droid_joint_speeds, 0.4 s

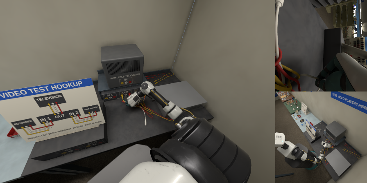R joints 7 39 104 87 -81 -116, 449 -266 62, 59 26 -76, -40 92 0, 0, tips 15 41 125, 17 48 125, 6 45 62, -10 43 56, -22 42 51. Torso joints 366. Base. Head -38 45. Camera 67 -55 668, 53 -43 -73, -62 -79 1

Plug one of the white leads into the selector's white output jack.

[0.22, -0.25, -0.12, -0.13, -0.35, -0.11, 1.00, 0.000, 0.000, 0.000, 0.000, 0.000, 0.000, 0.000, 0.000, 0.000, 0.000, 0.000, 0.000, 0.000, 0.000, 0.000, 0.000, 0.000, 0.000, 0.000, 0.00, 0.00]
